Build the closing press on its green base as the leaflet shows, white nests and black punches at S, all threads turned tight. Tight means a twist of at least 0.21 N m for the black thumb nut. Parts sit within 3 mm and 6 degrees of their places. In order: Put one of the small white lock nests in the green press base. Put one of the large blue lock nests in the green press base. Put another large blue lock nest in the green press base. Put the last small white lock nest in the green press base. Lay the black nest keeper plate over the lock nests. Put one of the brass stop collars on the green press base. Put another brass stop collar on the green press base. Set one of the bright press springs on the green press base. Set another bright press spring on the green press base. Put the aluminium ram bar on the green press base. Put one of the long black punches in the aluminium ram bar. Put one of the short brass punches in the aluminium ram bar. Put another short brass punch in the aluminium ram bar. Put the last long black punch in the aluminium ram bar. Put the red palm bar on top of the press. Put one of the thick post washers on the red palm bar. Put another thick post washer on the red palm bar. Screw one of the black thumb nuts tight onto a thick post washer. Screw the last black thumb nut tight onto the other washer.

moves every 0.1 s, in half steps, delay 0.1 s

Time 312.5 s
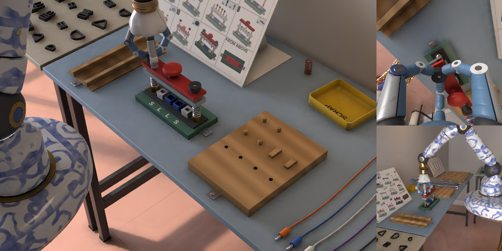C542 R468718554501600499594499466021t500482631i516505630m483513631e427605504

Rt500499500i501500500m500501500
Rt500498500i501501500m499500500
R500500500t500498499i500502500m498499500
Rt500497500i501503500m497500500
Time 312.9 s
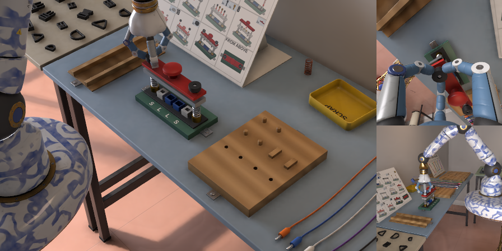C542 R467718553501600499594499466026t500480631i519504631m482515631e426604504

Rt500497500m497500500
Rt500498500i501503499
Rm499500500
Ri500500499m502499500
Ri500499500
Rt500499500i501502501m501499500
Rt500499501i501503502m499499501
hold
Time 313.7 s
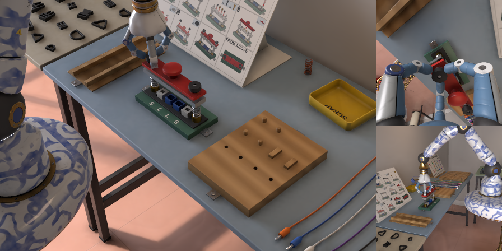C542 R467718553501600499594499465030t500477631i520508630m481514631e426605504

Rt500499501i501502501
R500490500
R500472500
R494448496t500495500i505503500m496502500
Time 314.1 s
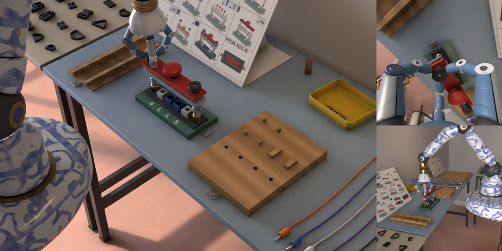C542 R467715554501600499594499465032t500476632i521510632m479513632e426604503

R487422489t500490503i509507505m490505504
R471412474t500488507i511508507m489506507
R450420457498500500500m491504506
R437434444i504503504
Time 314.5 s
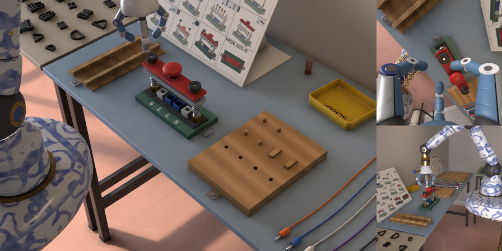C542 R462699549501600500594499465056t500464638i532518638m469519638e419596491

R431442442t500498501m498500501
R441454449t500498501
R458468464t500499500
R475482479
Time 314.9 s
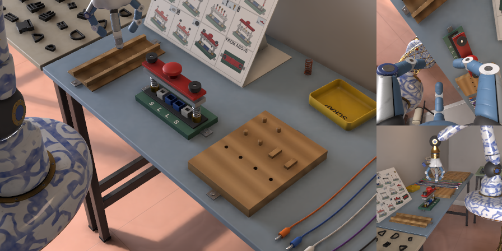C542 R450689538502600500594498465060t500462640i533519640m467519639e412590475

R490492491
hold
hold
hold
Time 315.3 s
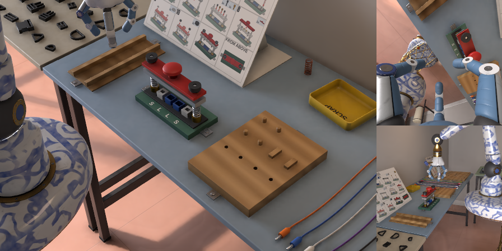C542 R448688537501600499594499465060t500462639i533519640m467519639e412589474

hold
hold
hold
hold
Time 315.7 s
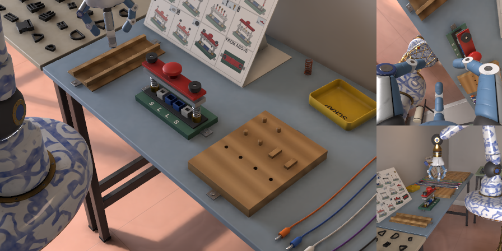C542 R448688537501600499594499465060t500462639i533519640m467519639e412589474

hold
hold
hold
hold
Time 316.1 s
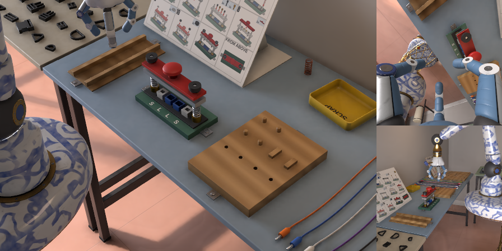C542 R448688537501600499594499465060t500462639i533519640m467519639e412589474

done
